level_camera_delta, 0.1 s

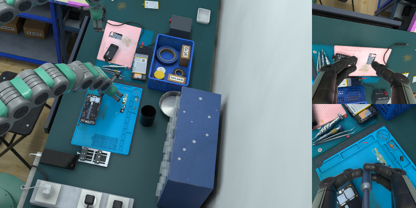R -9 1489 983, 26 91 34, 79 0 -62, 0, tips 0 -10 130, 12 6 131, -12 9 131. L -91 1391 1312, 16 98 14, 7 -15 99, 34, tips 0 26 146, 12 -25 147, -12 -25 147. Camera 1531, 11 84 53, 99 -13 0

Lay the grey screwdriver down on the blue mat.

R498497491500500500499t500502498i500498499m500496498 L500500500500500500501t500501500i500500500m500499500
